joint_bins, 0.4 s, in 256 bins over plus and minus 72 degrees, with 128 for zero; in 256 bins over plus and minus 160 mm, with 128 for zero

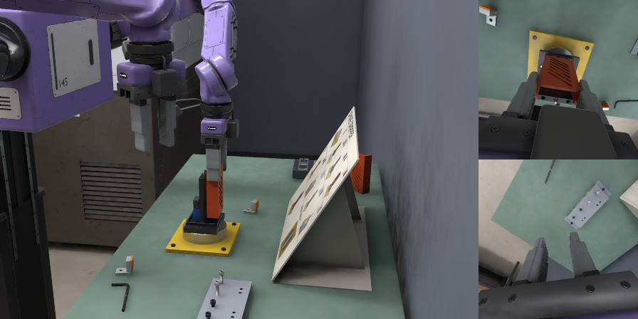R joints 155 58 30 109 88 98 -145, 461 -330 332, 0 0 -100, 54 84 0, 34. L joints 111 14 58 100 88 72 -118, 447 13 167, 0 0 -100, 12 -99 0, 57. Torso joints 822. Base. Camera 838 -1147 593, -27 91 -31, 96 28 0

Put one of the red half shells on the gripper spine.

128 128 128 128 128 128 128 92 128 128 128 129 127 127 130 128 128 128 128 128
